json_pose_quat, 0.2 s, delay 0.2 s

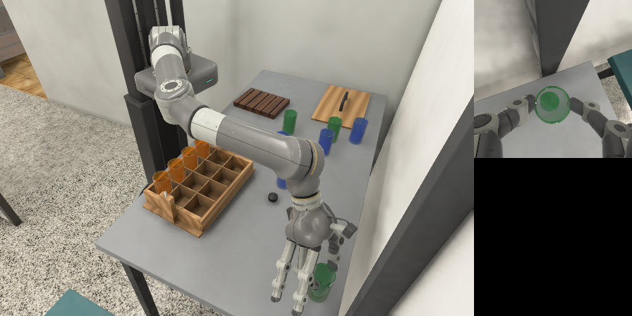R 892 -286 94, 46 -13 -88, -16 -99 6, 44, tips 0 -35 175, 30 120 161, 0 32 177, -30 119 161. Base. Camera 968 -676 741, -49 57 -66, 76 65 0
{"arm": {"position": [0.892, -0.286, 0.094], "rotation": [0.049, 0.967, -0.071, 0.239], "gripper": 0.044, "thumb": [0.000, -0.035, 0.175], "index": [0.030, 0.120, 0.161], "middle": [0.000, 0.032, 0.177], "ring": [-0.030, 0.119, 0.161]}, "base": [0.000, 0.000, 0.000]}

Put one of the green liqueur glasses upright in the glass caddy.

{"arm": {"position": [0.886, -0.285, 0.105], "rotation": [0.046, 0.968, -0.063, 0.239], "gripper": 0.028, "thumb": [0.000, -0.010, 0.167], "index": [0.030, 0.107, 0.170], "middle": [0.000, -0.004, 0.164], "ring": [-0.030, 0.106, 0.170]}}
